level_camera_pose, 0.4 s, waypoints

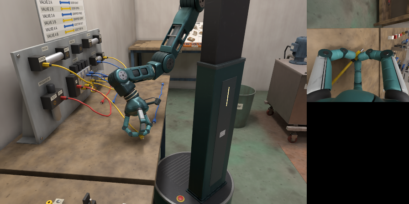R -55 452 677, 17 72 -68, -66 -43 -62, 10, tips 0 -15 135, 8 5 133, -13 8 136. Base. Camera 1290, -1 42 91, 100 2 0
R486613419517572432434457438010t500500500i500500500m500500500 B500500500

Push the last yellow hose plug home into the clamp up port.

R465596429493562422413458474000t500505497i501499500m506493495
